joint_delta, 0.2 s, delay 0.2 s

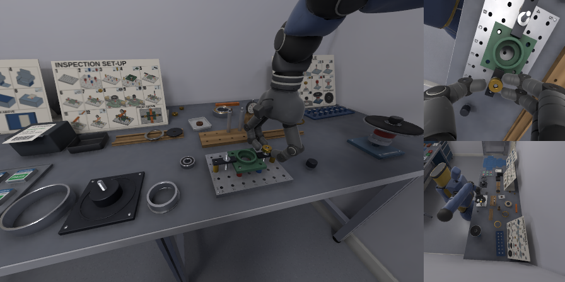R joints 145 45 -104 138 -78 45 155, 454 -185 61, 0 0 -100, 88 47 0, 28, tips 0 -26 158, 15 24 160, -15 24 160. Torso joints 282. Base. Head -3 34. Camera 141 -9 317, 83 -4 -56, -5 -100 0

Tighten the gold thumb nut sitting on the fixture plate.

R506500490496502501063500t500500500i500500500m500500500 T498 B500500500
